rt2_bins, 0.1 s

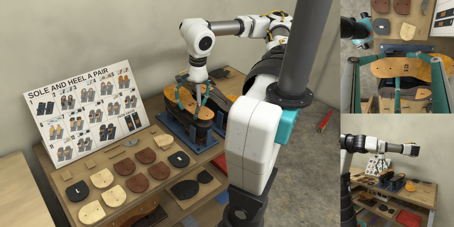R 324 -258 161, 4 -1 -100, 66 -75 4, 80, tips 0 -45 199, 37 16 199, -46 28 200. Base. Camera -67 510 823, 42 -66 -62, -84 -54 0

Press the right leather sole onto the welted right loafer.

0 128 128 128 128 128 128 160 128 128 128 128 128 128 128 128 128 128 128 128
